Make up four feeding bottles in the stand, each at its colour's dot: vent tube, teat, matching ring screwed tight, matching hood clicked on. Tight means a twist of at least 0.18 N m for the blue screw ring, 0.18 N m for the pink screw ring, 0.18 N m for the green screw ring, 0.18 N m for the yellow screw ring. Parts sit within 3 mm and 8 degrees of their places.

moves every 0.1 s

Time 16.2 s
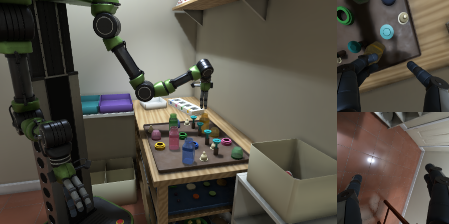C519 R433624388546573450550432446126t500425646i512574647m488574647e358585468 L554599572501600500526500596059t500538646i512462646m488462646e469575555

L497502472499498500500
L498505476
L498508484
L498509491
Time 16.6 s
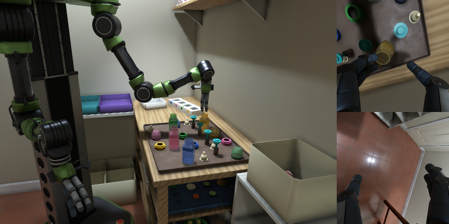C519 R433624388546573450550432446126t500425646i512574647m488574647e358585468 L554601564500600500525500597059t500538646i512462646m488462646e468575552

L498507496
hold
L499501500
hold
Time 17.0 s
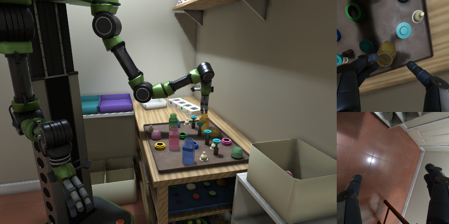C519 R433624388546573450550432447126t500425646i512574647m488574647e358585468 L553603563500600499525501597059t500538646i512462646m488462646e467575551

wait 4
L500499500
hold
hold
hold
L498499498
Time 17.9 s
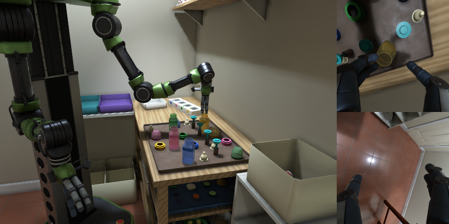C519 R433624388546573450550432446126t500425646i512574647m488574647e358585468 L554603563500600499525501597059t500538646i512462646m488462646e468575551

L497500495
L496503490501500500500
L496507488
L497511490
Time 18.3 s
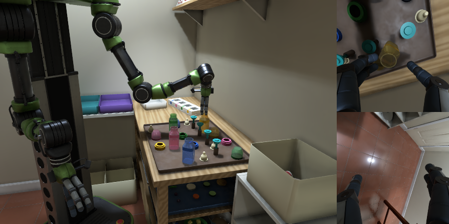C519 R433624388546573450550432446126t500425646i512574647m488574647e358585468 L553604560500600500525500597059t500538646i512462646m488462646e467575551

L498514494
L499513498
L500510500
L500505500
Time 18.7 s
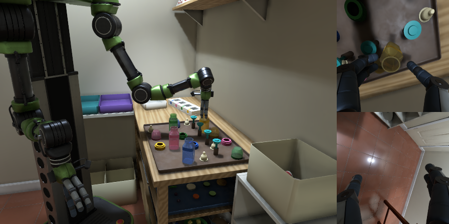C519 R433624388546573450550432446126t500425646i512574647m488574647e358585468 L553609559500600500525500597059t500538646i512462646m488462646e466576550

hold
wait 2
Lt500496500i500504500m500504500
Lt500495500i500505500m500505500
Lt500495500
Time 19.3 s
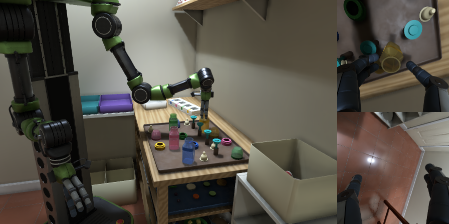C519 R433624388546573450550432446126t500425646i512574647m488574647e358585468 L553609559500600500525500597054t500536646i512464646m488464646e466576550

Lt500495500i500505500m500505500
Lt500495500i500505500m500505500
Lt500494500i500505500m500505500
Lt500494500i500505500m500505500
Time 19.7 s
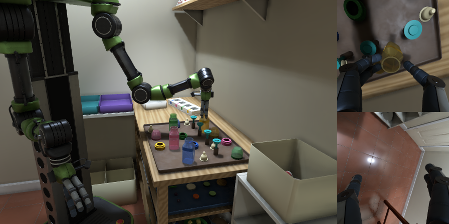C519 R433624388546573450550432446126t500425646i512574647m488574647e358585468 L553609559500600500525500597043t500530646i512470646m488470646e466576550

Lt500494500i500505500m500505500
Lt500494500i500505500m500505500
Lt500494500i500505500m500505500
Lt500497500i500505500m500505500
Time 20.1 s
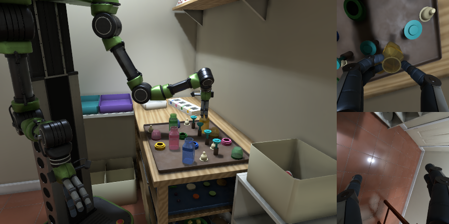C519 R433624388546573450550432446126t500425646i512574647m488574647e358585468 L553609559500600500525500597033t500524646i512474647m488474647e466576550

Lt500496498i500502499m500502499
Lt500490496i500507498m500506498
Lt500484494i500510497m500510497
Li500512497m500512497
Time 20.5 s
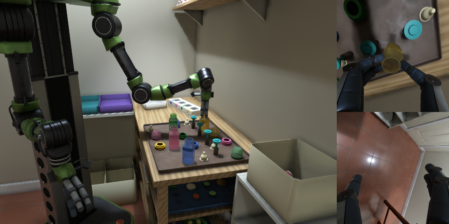C519 R433624388546573450550432446126t500425646i512574647m488574647e358585468 L553609559500600500525500597030t500522645i512475647m488475646e466576550

hold
Li500513497
hold
hold
L499491500
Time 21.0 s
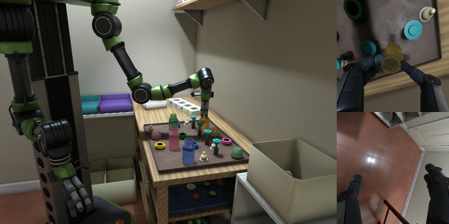C519 R433624388546573450550432446126t500425646i512574647m488574647e358585468 L553609559500600500525500597029t500522645i512475647m488475646e466576550

L500481501
L502468505
L504461511500501500500
L510465525500503500500
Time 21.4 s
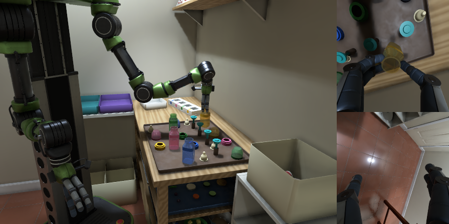C519 R433624388546573450550432446126t500425646i512574647m488574647e358585468 L554599561500600500525500597029t500522645i512475647m488475646e468575550

L514475539500505500500
L514484550500506500500
L511490555500507500500
L505494556500507500500
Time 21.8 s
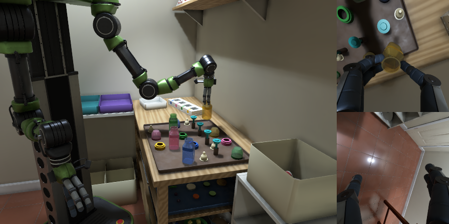C519 R433624388546573450550432447126t500425646i512574647m488574647e358585469 L559594577500600500532500595029t500522645i512475647m488475646e474572556

L498496557500507500500
L492498556501506500500
L489499556501506500500
L487499556501506500500
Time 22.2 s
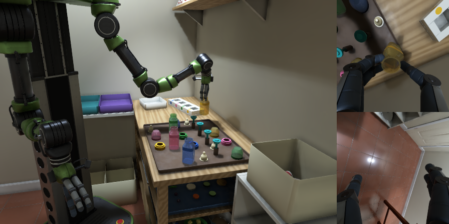C519 R433624388546573450550432447126t500425646i512574647m488574647e358585469 L557594596499600500539500592029t500522645i512475647m488475646e473571563

L487499557500507499500
L487499557500507499500
L487499557500507499500
L487499557501507500500
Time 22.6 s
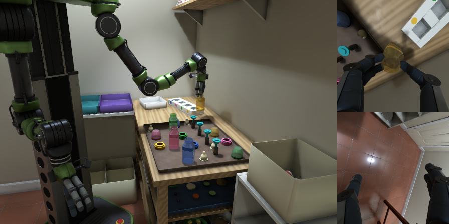C519 R433624388546573450550432447126t500425646i512574647m488574647e358585468 L554594615500600500546501589029t500522645i512475647m488475646e471571571

L488500556501507500500
L488499556500507500500
L488498555500507499500
L488499551500507499500
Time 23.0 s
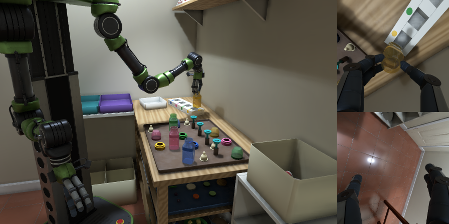C519 R433624388546573450550432447126t500425646i512574647m488574647e358585468 L551594634499600500554501584029t500522645i512475647m488475646e471569579

L489501543501507499500
L491507530
R499500499 L495511518
L498509508500501500500
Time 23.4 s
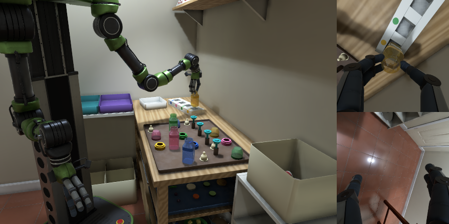C519 R433624388546573450550432447126t500425646i512574647m488574647e358585468 L548597644500600500558500582029t500522645i512475647m488475646e470568584

hold
L499501500t500487496i500513495m500512496
hold
hold
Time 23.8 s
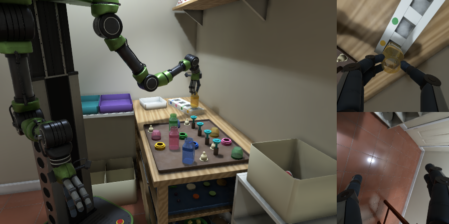C519 R433624388546573450550432447126t500425646i512574647m488574647e358585468 L548598644499600500558500581029t500522645i512476646m488476646e470568585

hold
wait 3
L498499499
L498501500500501499500
L498502500
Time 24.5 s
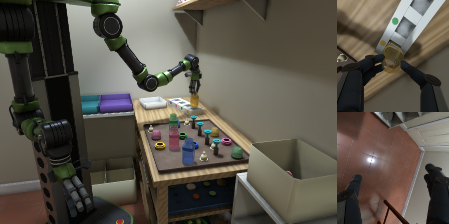C519 R433624388546573450550432447126t500425646i512574647m488574647e358585468 L548598644500600500558500581029t500522645i512476646m488476646e470568584

L498503500499502499500
L499503500
L499504500
L499503499
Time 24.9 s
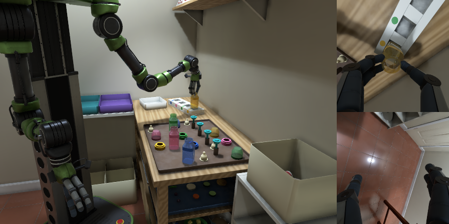C519 R433624388546573450550432447126t500425646i512574647m488574647e358585468 L548599644500600499560501580029t500522645i512476646m488476646e469569585

L499503499
L499503499
L498503499
L498503499
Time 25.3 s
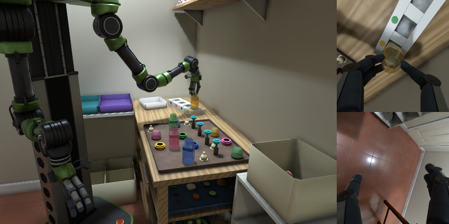C519 R433624388546573450550432447126t500425646i512574647m488574647e358585468 L548601644500600499560501580029t500522645i512476646m488476646e469569584

L498504500
L499505500
L499506500
L499506500
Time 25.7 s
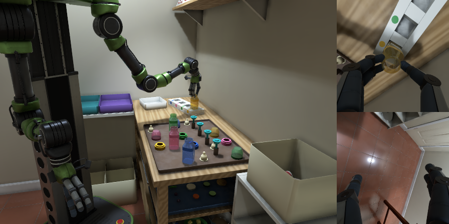C519 R433624388546573450550432447126t500425646i512574647m488574647e358585468 L548603644500600499560501580029t500522645i512476646m488476646e468569584

L499506500
L498506500
L498506500
L498506500
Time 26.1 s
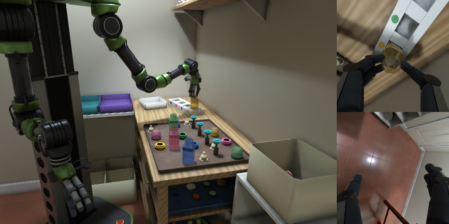C519 R433624388546573450550432447126t500425646i512574647m488574647e358585468 L548605644500600499560501580029t500522645i512476646m488476646e468570584

L499504500
L499503500
L499502499
hold
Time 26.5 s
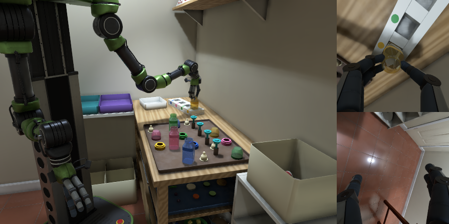C519 R433624388546573450550432447126t500425646i512574647m488574647e358585468 L548607644500600499560501580029t500522645i512476646m488476646e468570584

L499501499
hold
hold
L498500500
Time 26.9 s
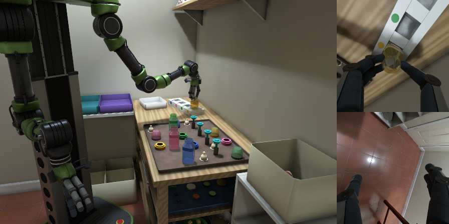C519 R433624388546573450550432447126t500425646i512574647m488574647e358585468 L548608644500600499560501580029t500522645i512476646m488476646e467570583

hold
L498500500
L499500500
hold
L499500499
L499501499
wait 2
